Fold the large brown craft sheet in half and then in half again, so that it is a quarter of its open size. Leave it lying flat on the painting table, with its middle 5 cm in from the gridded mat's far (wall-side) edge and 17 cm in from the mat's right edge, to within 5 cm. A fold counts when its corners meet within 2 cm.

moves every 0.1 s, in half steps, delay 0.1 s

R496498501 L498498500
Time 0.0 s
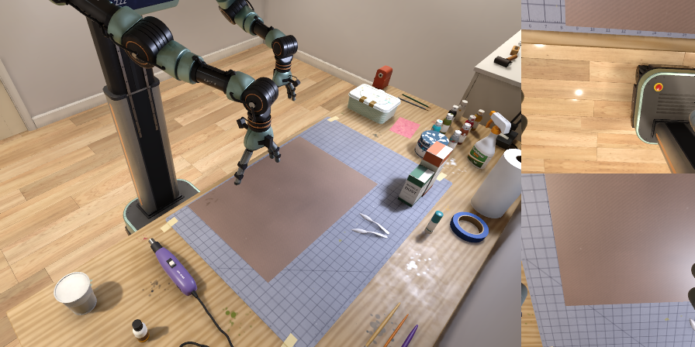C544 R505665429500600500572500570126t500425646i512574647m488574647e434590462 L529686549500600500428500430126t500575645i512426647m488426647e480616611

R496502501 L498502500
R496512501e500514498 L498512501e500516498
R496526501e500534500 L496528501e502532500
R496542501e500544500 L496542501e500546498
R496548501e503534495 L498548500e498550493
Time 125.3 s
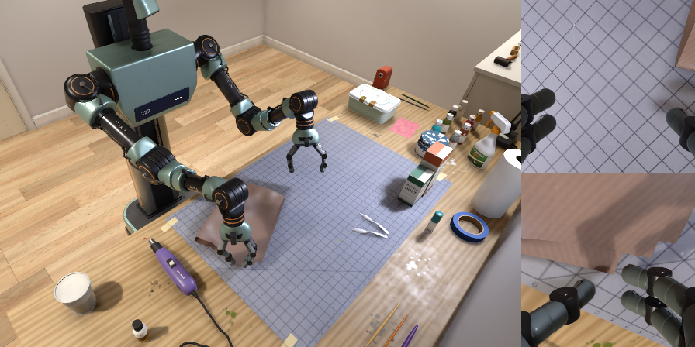C544 R493719386509597476599489496022t500480645i512519646m488519646e427682448 L551701468514592464402518508086t500555646i512452647m488451647e500698534

L499498504498500500500t500492500i500512500m500512500
Lt500491500i500512500m500512500
Lt500491500i500512500m500512500
Lt500491500i500511500m500512500
Lt500490500i500505500m500506500
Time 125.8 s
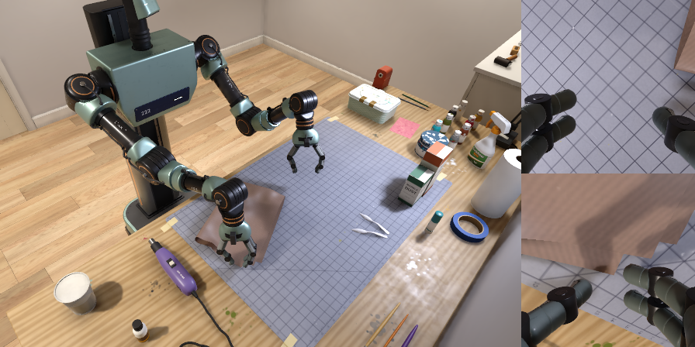C544 R493719386509597476599490496024t500479645i512520646m488520646e427682448 L551701468514592463402518508058t500543646i512469647m488468647e499698534

Lt500488500i500504500m500505500
R498498501 Lt500488500
Lt500497499i500505499m500505499
Lt500487497i500513497m500512497
R496496501500498498500 L495498495500502500500t500496499i500503499m500503499
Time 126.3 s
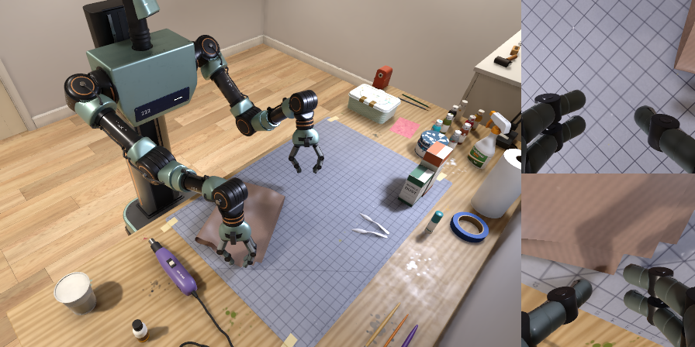C544 R493719386509597476599490496024t500479645i512520646m488520646e427682448 L551701469514592463402518507038t500530645i512475646m488475647e499698534

R487492501503486495500 L486500466502508499500t500486497i500508498m500508498
R480486499507472489500 L475502434504514499500t500502501i500493501m500494501
R478488497509468488500 L468502422505516497500
R482494500509468488500 L469502426503516497500t500506502
R487496503509468488500 L472504431503516497500i500497501
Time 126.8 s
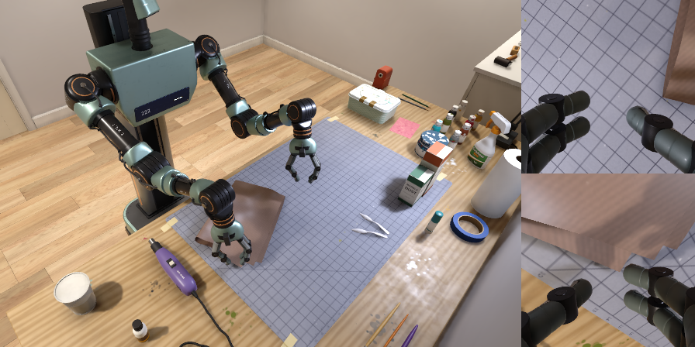C544 R490717386520597483597482514025t500479645i512520646m488520646e423686447 L546702455511593464403519518031t500524645i512476646m488477646e495695525

R488496505509468488500 L473506436501516496500
R487494503509470488500 L469506435501516496500
R485496502510470486500 L467506434501516496500
R487498503510470486500 L466506436501514496500
R487500503507472487500 L468506437499514498500
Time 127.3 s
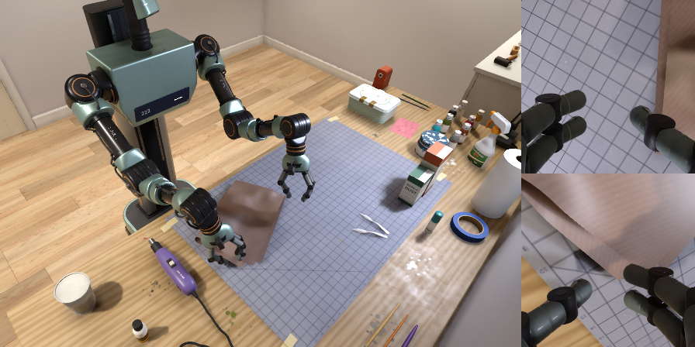C544 R487717387534594499587469539025t500479645i512520646m488520646e416690441 L538704438509593465408521532034t500526645i512475647m488475646e488688513

R489502503507474489500 L466504436499516498500
R491506504506478491500 L466506436499516498500
R493506502505484495500 L466506438499516498500
R495506503503490497500 L465508440497514497500
R499504504 L463512439497516497500
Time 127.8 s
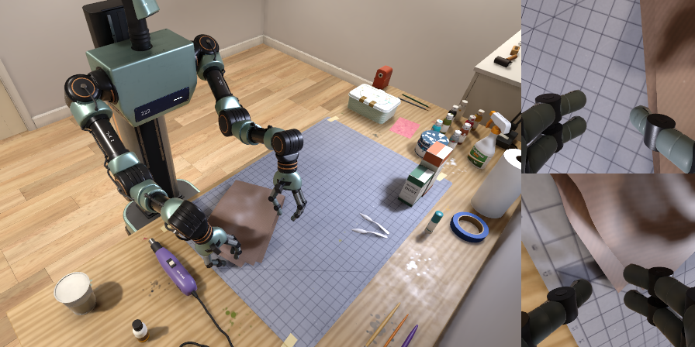C544 R485718388540591511575460553025t500479645i512520646m488520646e411690437 L529707420506593464413523545034t500526645i512475647m488475646e485679505

R499504504 L462516443496516499500
L463524450494516501500
L465534458494516501500
L476536473491516502500
L486530488491516502500
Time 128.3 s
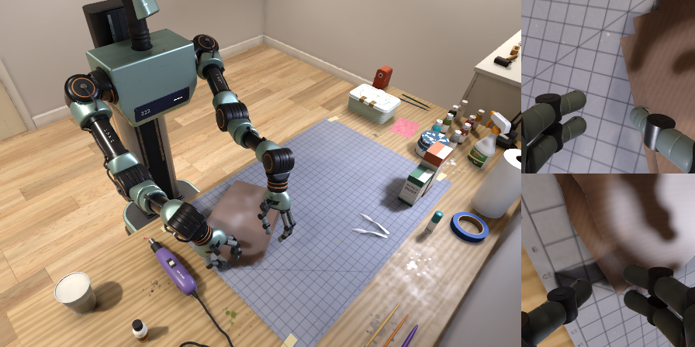C544 R485719388540591512574460553025t500479645i512520646m488520646e410690437 L520714406500592460421525556034t500526645i512475647m488475646e483670500

L496518501494510501500
L497504503
hold
hold
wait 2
L501498506
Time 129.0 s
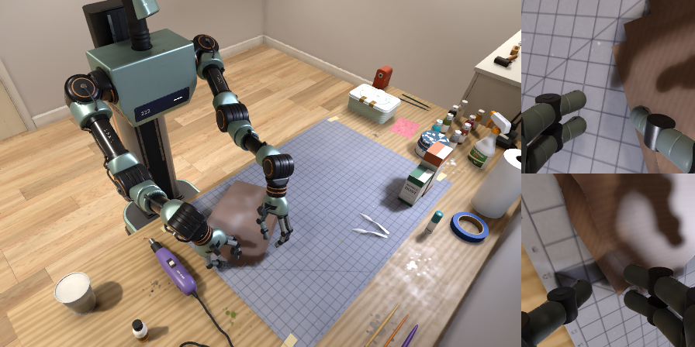C544 R485719388540591512574460553025t500479645i512520646m488520646e410690437 L519717405497590457424526559034t500526645i512475647m488475646e483672501

R501496504
L501498506
hold
hold
R507502504 L502502499
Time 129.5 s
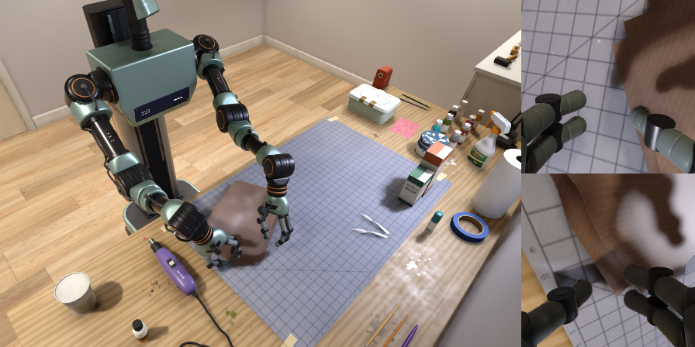C544 R486719388540591512574460553025t500479645i512520646m488520646e410690437 L519717406497590457424526559034t500526645i512475647m488475646e483672501

R517504508 L505508495
R518506511 L505512495
R516506510 L502514499
R511506507 L500514502
R505504503 L499510504
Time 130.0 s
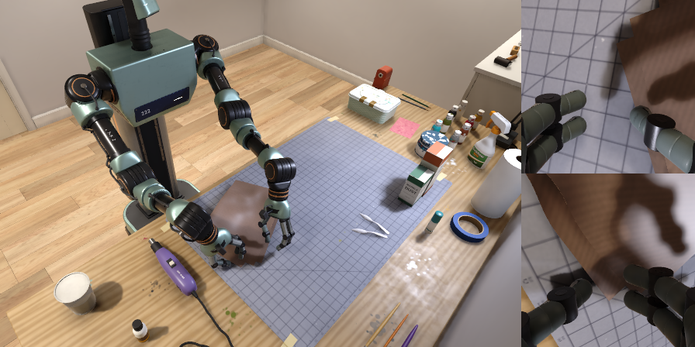C544 R489721390540591512574460553025t500479645i512520646m488520646e412690438 L520720404497590457424526559034t500526645i512475647m488475646e485667500

R501502502 L499508504
R499502504 L497504503
hold
R498500501 L497500505
hold
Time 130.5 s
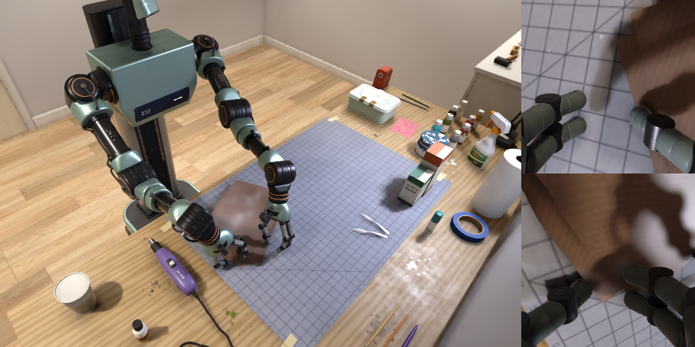C544 R490722390540591512574460553024t500479645i512520646m488520646e413690439 L521722404497590457424526559033t500525645i512475647m488475646e485666500

Lt500502501
hold
L499502506
L499504506
L497506505t500503501
hold
Rt500498500 L499508504
Rt500498501 Lt500504501
Lt500504501
hold
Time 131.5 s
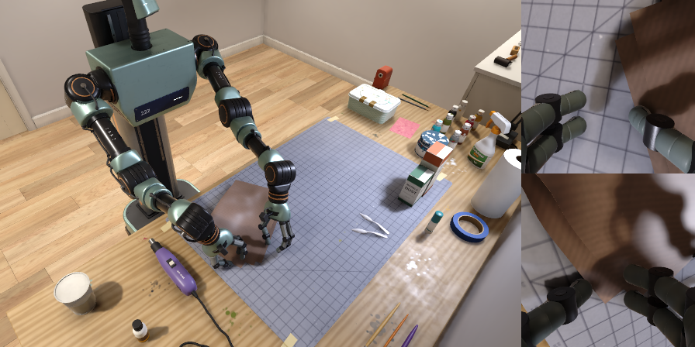C544 R490722390540591512574460553025t500478645i512520646m488520646e413689439 L520722404497590457424526559033t500525645i512475647m488475646e486665500

Lt500505501
hold
R501500502
R505500503
R511500505 Lt500506502
R517502508
R522502510
R524502510t500499500 L497508505t500506502
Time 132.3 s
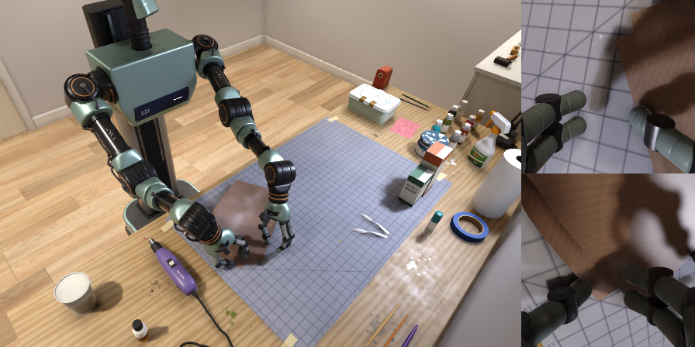C544 R491722391540591512575460553025t500478646i512520646m488520646e414688439 L521722404497590457424526559033t500526645i512475647m488475646e486665500

R522502510
R522502510
R522500512 L497508505500500500500t500507502
R520500511
R517500508
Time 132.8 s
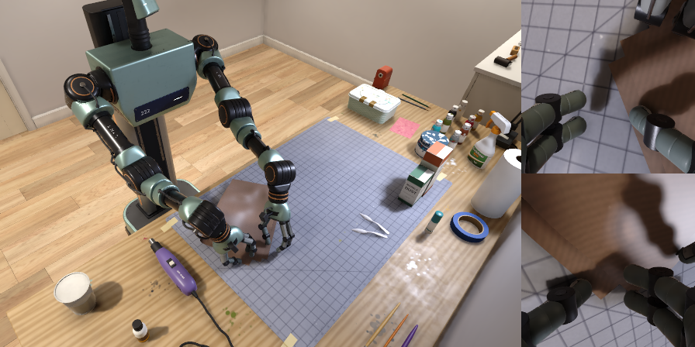C544 R497722392540591512575460553025t500478645i512520646m488520646e418685440 L521722404497590456424527559034t500526645i512475647m488475646e486666500

hold
hold
Lt500507501
hold
L497508505500498500500t500512501i500496500m500496500
L497502505502486499500t500522500i500488500m500487500
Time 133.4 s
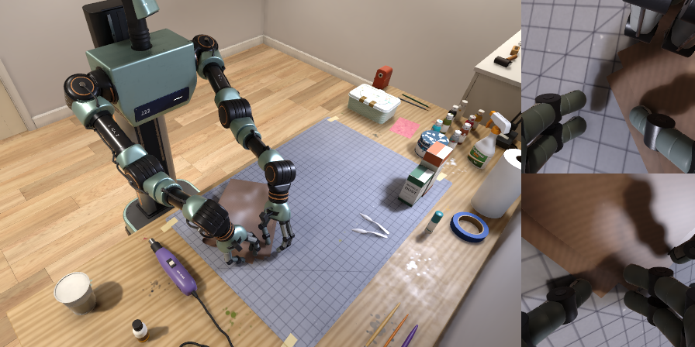C544 R499722393540591512575460553025t500478645i512520646m488520646e419684440 L521722404497590456424527559034t500526645i512475647m488475646e485667500

L495494505506474499500t500533498i500480500m500479500
L495486505508468500500t500543496i500474500m500474500
L496478507508466502500t500544493i500472500m500472500
L500472510507468504500t500542488i500473499m500476500
Rt500499501 L504472516507468506500t500511500m500482500
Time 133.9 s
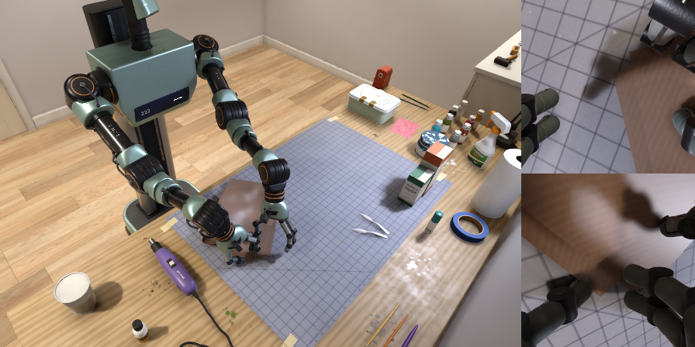C544 R499722393540591512575460553025t500478645i512520646m488520646e419684440 L520720404506592461413524542102t500567643i512449647m488449647e482668499

L505478520508468508500t500494505
L506482524508468510500t500485508i500496500m500495500
L507486529508468510500t500490505
R501502504 L509488529508468510500t500495502
R501502504500498498500 L509490529510468511500
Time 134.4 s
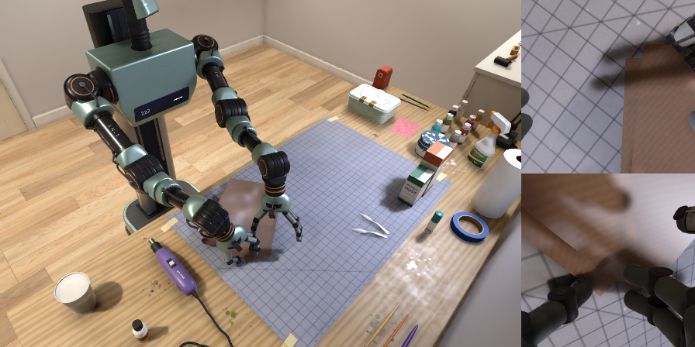C544 R499722393540591511575460553024t500479646i512520646m488520646e419684440 L522715409509595470402514517126t500574645i512430646m488430647e482665498

L509490529508468510500
R497502503t500499500 L509494531508466510500
L507496531508468508500
L507494529508468508500
Rt500498500 L507496531508468508500
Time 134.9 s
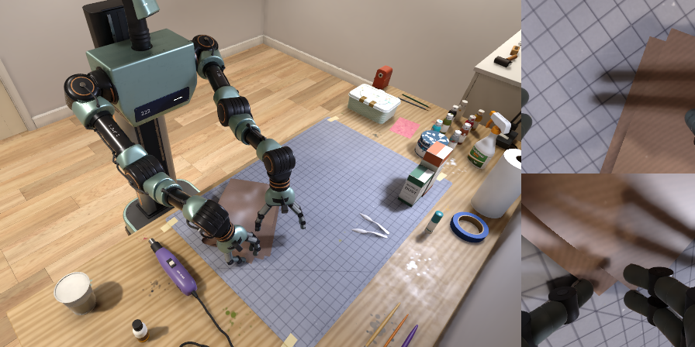C544 R499722393540591512574460554024t500480645i512520646m488520646e419684440 L525713416508598480401505488124t500571646i512430647m488430647e485664499

L507498531508468508500
Rt500497501 L507500531508468508500
L507500531508466508500
L504500532508466508500
L503500532509468506500
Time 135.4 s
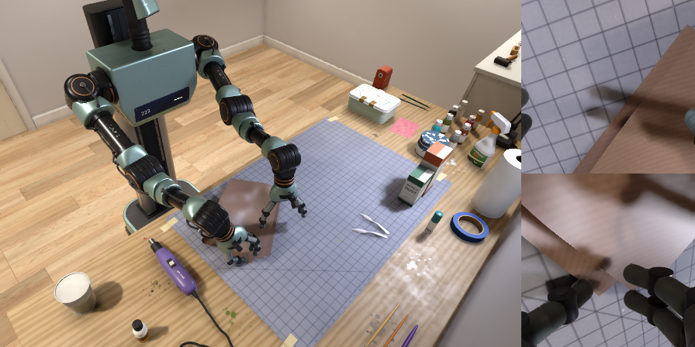C544 R499722393541591512574460554024t500479645i512520646m488520646e419684440 L527713423505599489409500459124t500571646i512430647m488430647e487662500

Rt500497501 L503502532507468504500
L503504532507466504500
L501506531505468503500
L500510527505468503500
Rt500496501 L497516522505466503500
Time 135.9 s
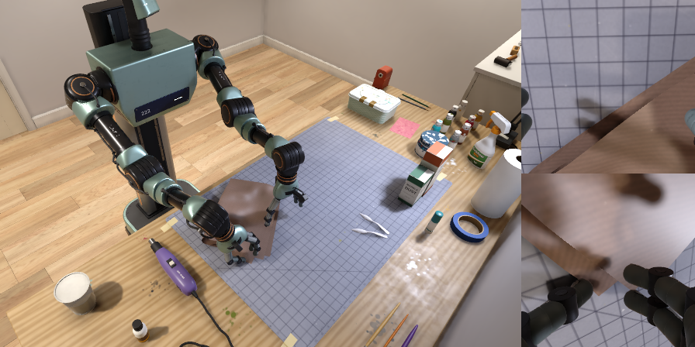C544 R499722393541591512574460554024t500479645i512520646m488520646e419684440 L529715430502600496425499433124t500571646i512430647m488430647e487667501

L496520517504468501500
L496522516504468501500
L495520511504466501500
L497510505504470499500
L497504503502482499500
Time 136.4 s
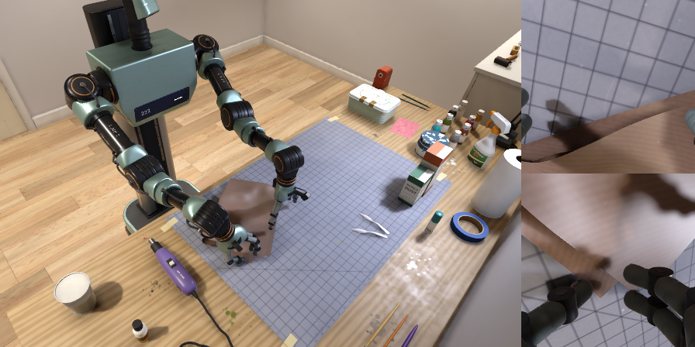C544 R500722393541591511574460554025t500478645i512520646m488520646e419684440 L528720434501600501449501414124t500571646i512430647m488430647e487670502

Rt500498501
L499500506500498500500
hold
hold
L500508502
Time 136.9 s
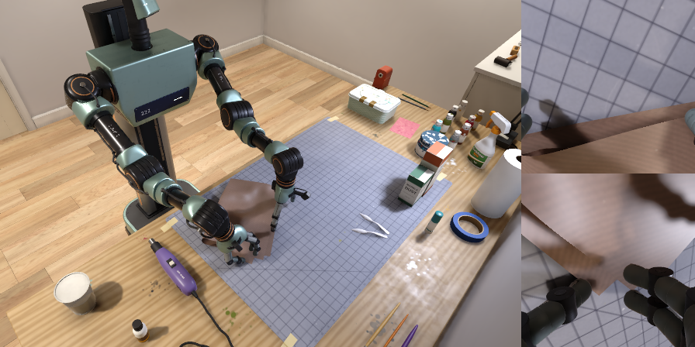C544 R499722393541591512574460554025t500478646i512520646m488520646e419684440 L528721435501600502457503410124t500571646i512430647m488430647e487670502

Rt500498501 L500516502
L500516502
L500510502
L500504502
L499504504
